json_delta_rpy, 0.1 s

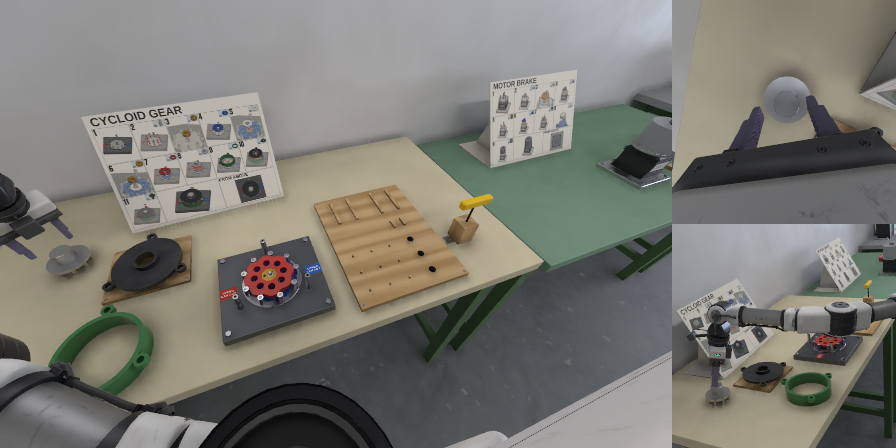R 830 443 75, 21 16 -97, 60 -80 0, 60. Base. Camera 246 -27 535, 66 -24 -72, -34 -94 0

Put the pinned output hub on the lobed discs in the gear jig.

{"arm": {"position": {"x": -0.1, "y": 0.2, "z": -3.0}, "grip": 0.51}}
